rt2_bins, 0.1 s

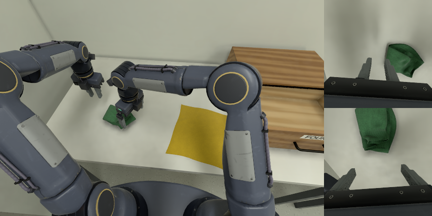R 406 174 101, 2 6 -100, 91 -41 -1, 110. L 491 364 118, 3 3 -100, -6 -100 -3, 30. Base. Camera 47 10 636, 61 6 -79, 10 -99 0

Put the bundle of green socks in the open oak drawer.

0 135 144 125 128 128 128 0 133 140 129 126 129 129 185 128 128 128
